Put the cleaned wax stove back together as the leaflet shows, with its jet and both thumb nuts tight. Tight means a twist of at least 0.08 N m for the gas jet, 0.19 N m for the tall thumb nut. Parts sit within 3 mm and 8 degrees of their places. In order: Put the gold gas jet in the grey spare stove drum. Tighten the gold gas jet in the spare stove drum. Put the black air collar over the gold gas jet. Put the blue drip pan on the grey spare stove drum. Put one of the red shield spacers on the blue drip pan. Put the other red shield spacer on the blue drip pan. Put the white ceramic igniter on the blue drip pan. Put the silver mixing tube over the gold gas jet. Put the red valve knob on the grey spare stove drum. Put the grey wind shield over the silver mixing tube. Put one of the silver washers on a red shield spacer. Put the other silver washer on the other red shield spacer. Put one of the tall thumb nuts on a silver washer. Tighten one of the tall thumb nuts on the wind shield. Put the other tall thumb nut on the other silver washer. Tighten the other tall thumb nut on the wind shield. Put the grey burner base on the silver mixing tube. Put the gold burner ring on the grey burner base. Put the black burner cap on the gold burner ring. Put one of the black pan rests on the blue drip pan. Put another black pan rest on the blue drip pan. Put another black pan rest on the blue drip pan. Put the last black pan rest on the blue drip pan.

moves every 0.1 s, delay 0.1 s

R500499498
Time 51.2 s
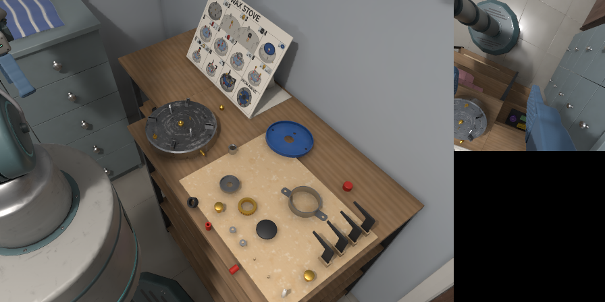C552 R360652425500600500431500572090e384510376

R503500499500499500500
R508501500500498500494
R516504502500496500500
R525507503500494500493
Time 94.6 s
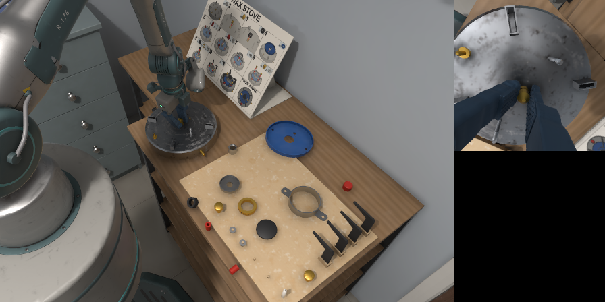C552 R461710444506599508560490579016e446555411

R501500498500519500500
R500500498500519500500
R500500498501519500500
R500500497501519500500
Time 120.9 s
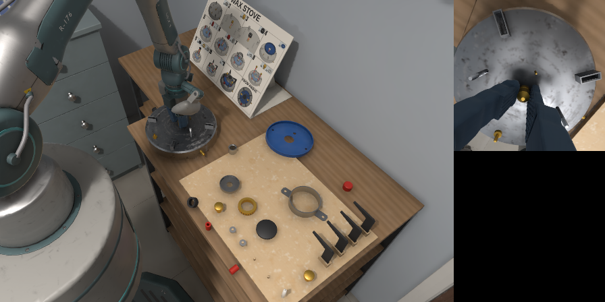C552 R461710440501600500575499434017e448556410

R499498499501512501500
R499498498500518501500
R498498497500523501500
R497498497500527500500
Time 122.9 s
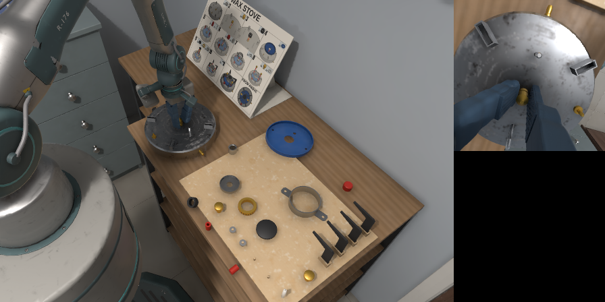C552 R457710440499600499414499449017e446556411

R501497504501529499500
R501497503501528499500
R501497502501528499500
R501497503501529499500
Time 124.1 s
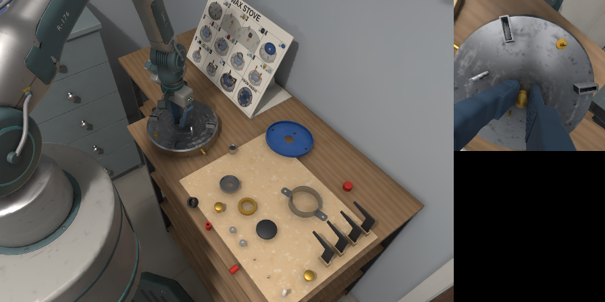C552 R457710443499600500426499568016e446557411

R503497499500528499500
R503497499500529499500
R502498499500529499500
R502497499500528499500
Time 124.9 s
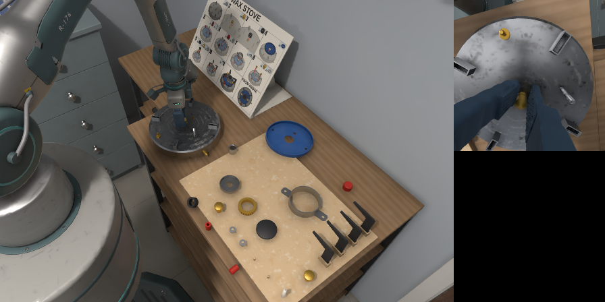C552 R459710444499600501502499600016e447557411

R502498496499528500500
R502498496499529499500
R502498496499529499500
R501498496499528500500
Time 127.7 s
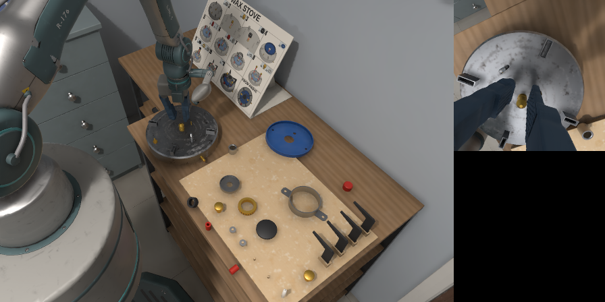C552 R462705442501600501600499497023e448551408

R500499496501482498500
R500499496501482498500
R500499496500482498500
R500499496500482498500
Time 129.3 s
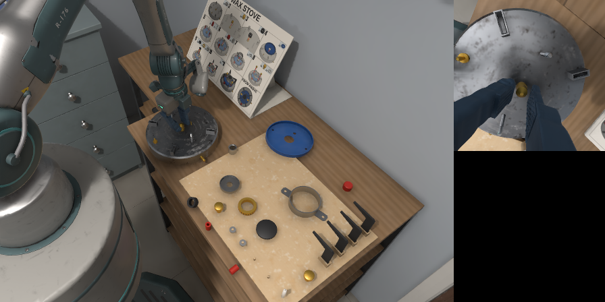C552 R463708439506599508566490575023e448553409

R499505498
R499503498
hold
hold
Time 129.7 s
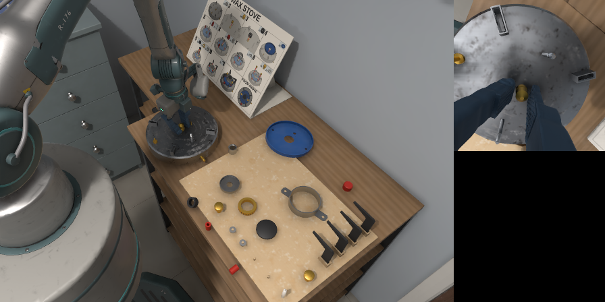C552 R463710439506600508566490575023e448554409

hold
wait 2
R499500498
hold
hold
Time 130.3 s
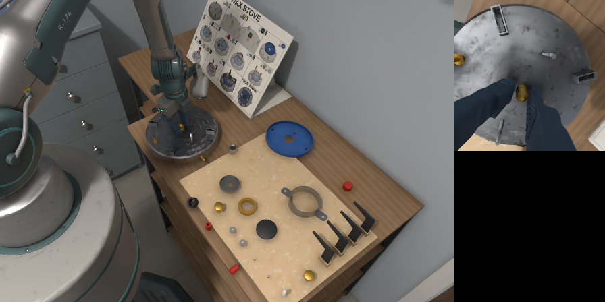C552 R463711439506600508566490575023e448555410

hold
R499499498500500499496
R499499498500500499490
hold
R499499498
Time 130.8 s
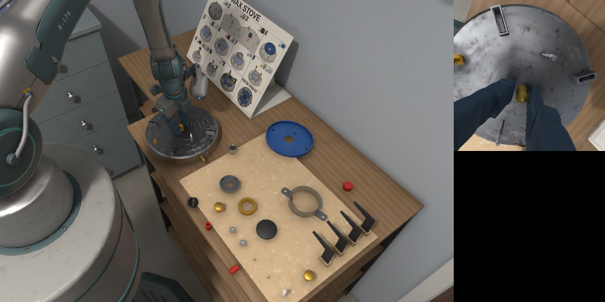C552 R462711438507599507566490575016e448555410

hold
hold
R500499498501500500492
hold
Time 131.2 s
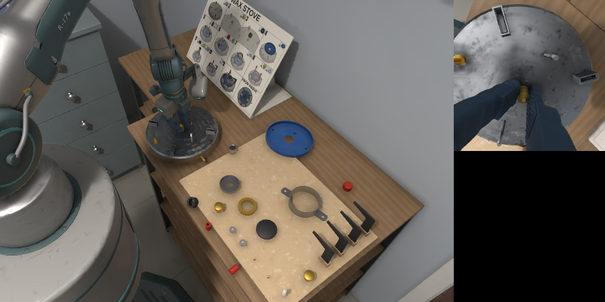C552 R462711438507599508566490575016e448555410

R500499498500500500500
hold
hold
R500499499500502500500
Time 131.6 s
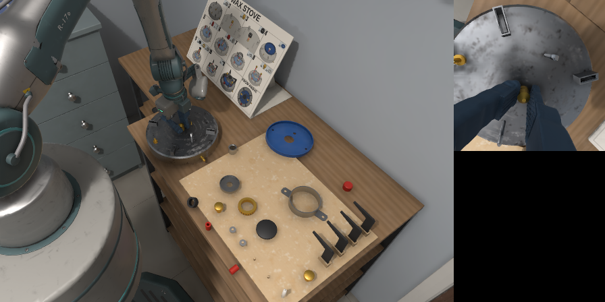C552 R462711438507599508565490575016e448555410

R500499498501505500500
R500499499501508501500
R501499499501511501500
R501499499501512501500
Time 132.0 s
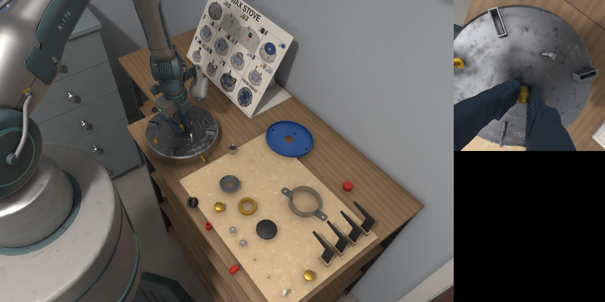C552 R462711438506600507572490569015e448555410

R501499499501512500500
R500499498502513500500
R500499498502513501500
R500499498501512501500
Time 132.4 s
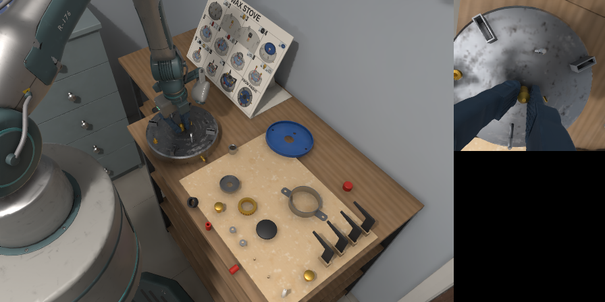C552 R463711438507599508584490554015e448554410

R500499498501511500500
R500499498501509500500
R500499499501507500500
R500499499
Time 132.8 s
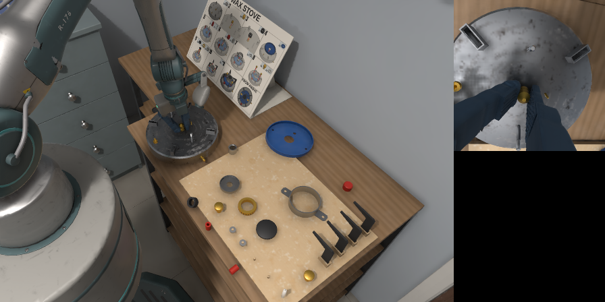C552 R463711438507599508591491541015e448554410

hold
R500499499
hold
hold
R500499499500503500500
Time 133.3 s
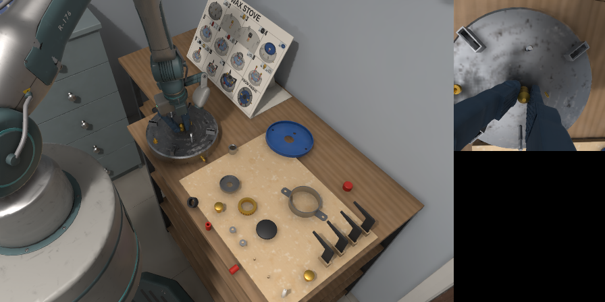C552 R463711438507599508592491539015e448554410

R500499499501505500500
R500499499501506500500
R500499499501506500500
R500499499501505500500
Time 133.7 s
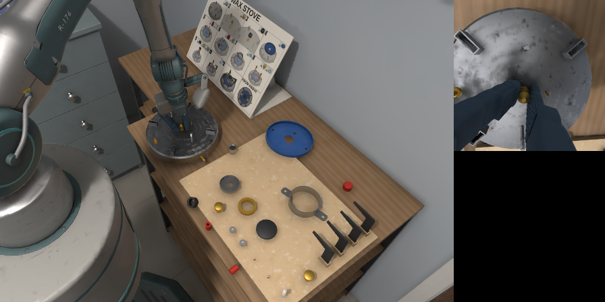C552 R463711438507599507594491532015e448554410

R500499499501503500500
R500499499500502500500
hold
hold
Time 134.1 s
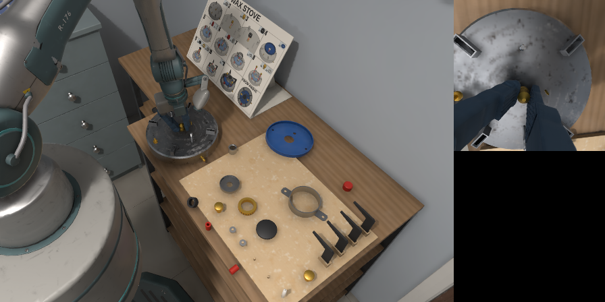C552 R463711437507599507596491528015e448555410

R500499499501500500514
R500499499501500500506
hold
hold
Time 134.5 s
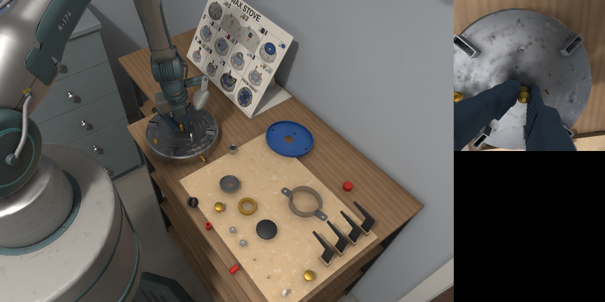C552 R463711438507599508596491528031e449554409

hold
hold
R499499498499499500500
R500498498497496500500
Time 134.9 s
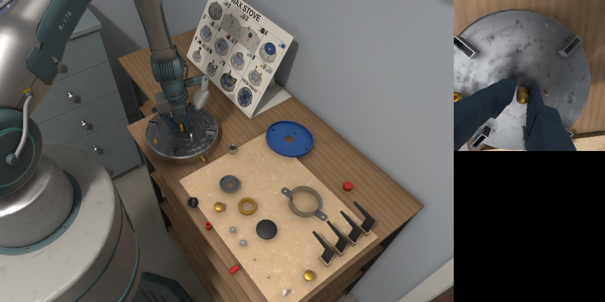C552 R463711438507599508596491528022e448554409

R500497498495492500500
R500497498496491501500
R499497499498491501500
R499497499499489502500
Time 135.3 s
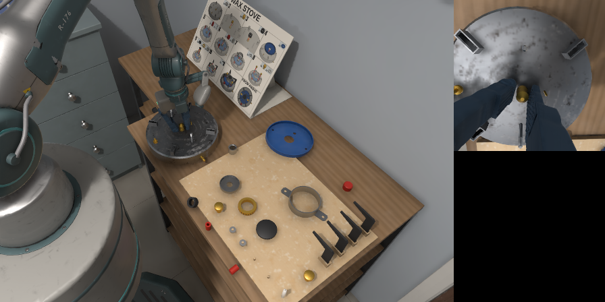C552 R463710438505600503592494539022e448554410

R499498500499485502500
R499499500498483502500
R499499500498482503500
R499498500499482502500
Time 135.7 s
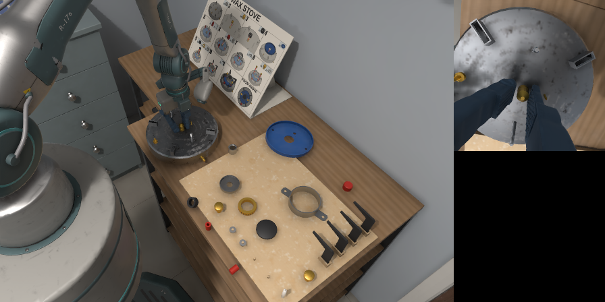C552 R463710438502600501581498559022e449555409

R499498500499482501500
R498498500499482501500
R499499500500482500500
R499499500501483500500
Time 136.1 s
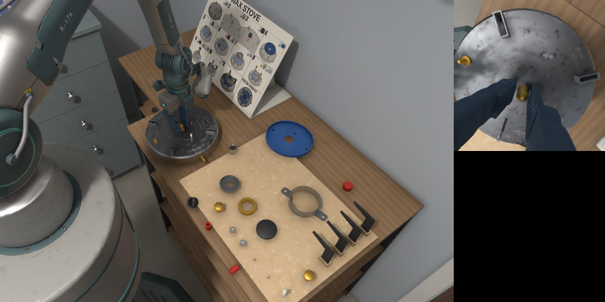C552 R462710439500600500562500578022e449555410

R499499499501483500500
R499498499500482500500
R498498500500482500500
R498499500500482500500
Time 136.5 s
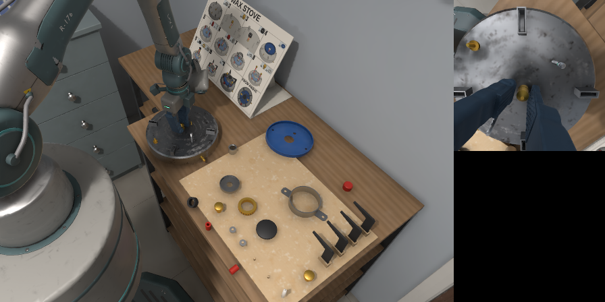C552 R462710439500600500539500592022e449555410

R499499499500482500500
R499499499500483500500
R498498499501483500500
R498498499501482500500
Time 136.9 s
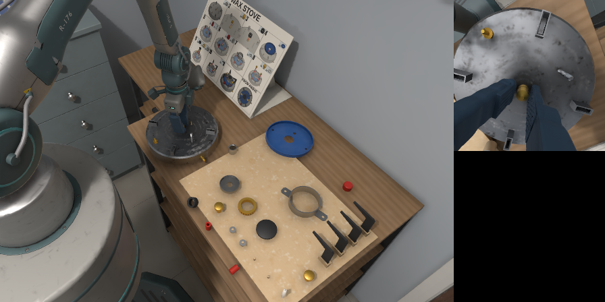C552 R461710439500600500514500599022e448555410

R498498499500482500500
R498499499500482500500
R498499499502483500500
R499499498502483501500
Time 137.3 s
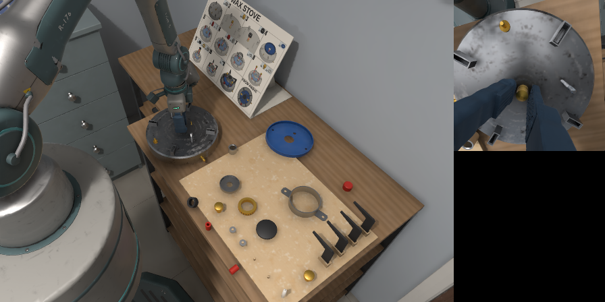C552 R460710439500600501486499599022e448555410

R499498497502482501500
R499498498502482500500
R499498499502482500500
R498499499502482501500
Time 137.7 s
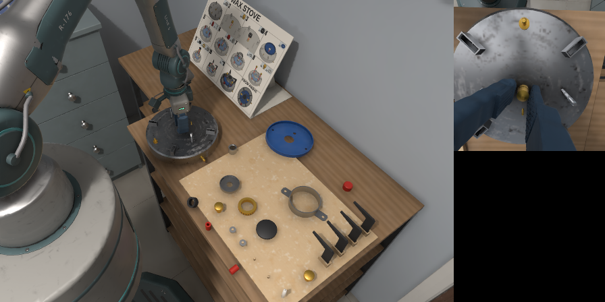C552 R460709439499600503460496592022e449554409

R498499498502483501500
R499499497502483501500
R499499498501482501500
R498499498501482502500
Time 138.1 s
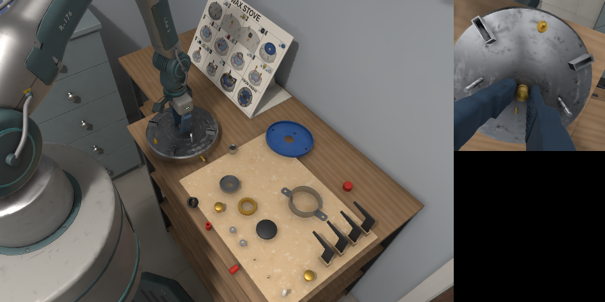C552 R459710439496600505438494578022e450554409

R498499498501482502500
R498498497502482502500
R498498497502482501500
R499499497501482501500
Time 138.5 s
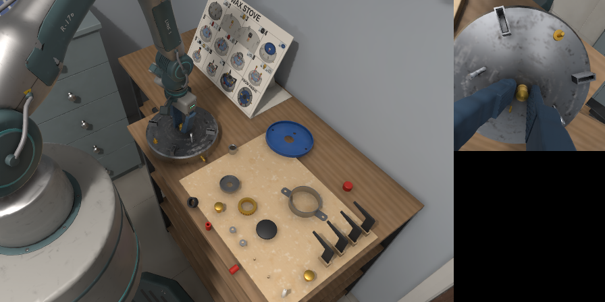C552 R458710438492600506419491558022e451554408

R499499497500482501500
R499499497500483501500
R499498497500484500500
R500498497500487500500
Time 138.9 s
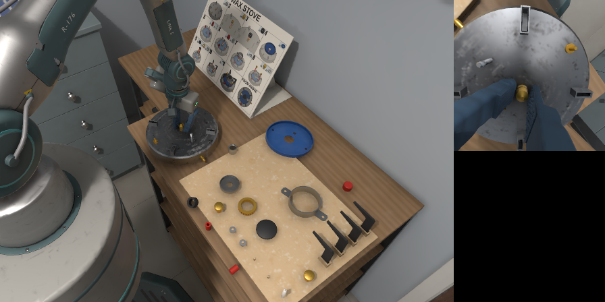C552 R458710438490599504407490535022e451555408

R500499498500491500500
R500500498500495500500
R500501498
hold
